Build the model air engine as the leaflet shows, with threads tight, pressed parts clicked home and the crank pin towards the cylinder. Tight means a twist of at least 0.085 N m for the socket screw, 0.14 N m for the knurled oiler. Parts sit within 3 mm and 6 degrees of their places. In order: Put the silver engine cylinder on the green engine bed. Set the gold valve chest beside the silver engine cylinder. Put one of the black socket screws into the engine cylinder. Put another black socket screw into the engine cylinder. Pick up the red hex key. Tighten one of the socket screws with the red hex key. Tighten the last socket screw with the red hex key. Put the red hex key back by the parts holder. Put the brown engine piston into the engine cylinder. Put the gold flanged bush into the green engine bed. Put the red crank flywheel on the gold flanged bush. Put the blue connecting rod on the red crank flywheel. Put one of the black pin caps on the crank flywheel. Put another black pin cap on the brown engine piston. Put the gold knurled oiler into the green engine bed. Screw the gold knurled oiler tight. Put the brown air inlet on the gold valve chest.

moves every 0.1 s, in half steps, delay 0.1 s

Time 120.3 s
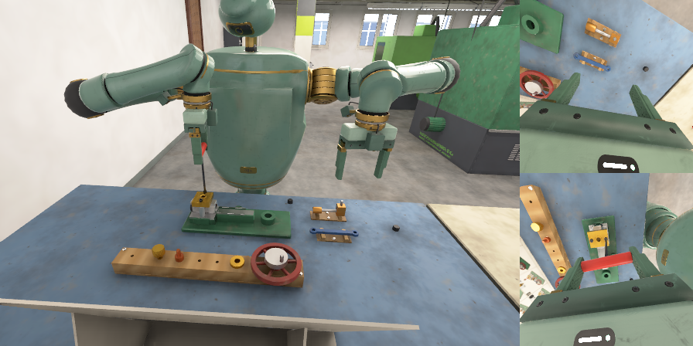C528 R462572403498600501508499600079e393537410 L561577387500600500600500510090e619522430

R496490502500500500500
R496490502500440500500e496484502
R498494501498402501500
R500498500500386500500
R500498500500382500500
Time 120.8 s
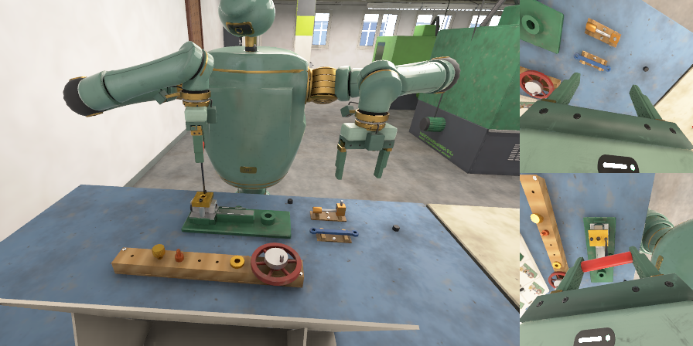C528 R461571403498600501475499597079e393536410 L561577387500600500600500510090e619521430

R501498502500382500500
R501498502500382500500
R500500500500382500500
R500498500502382499500
R501498502502382499500
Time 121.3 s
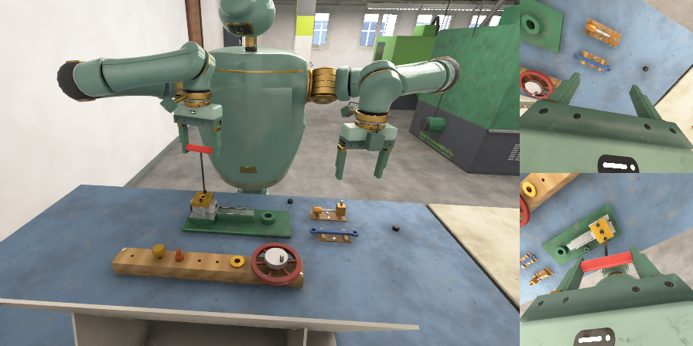C528 R462571403498600499403498523079e392527411 L561577387500600500600500510090e619521430

R501496502499384498500
R499498503499382498500
R498498501500382500500
R498500501500382500500e494486507
R500500500500382500500
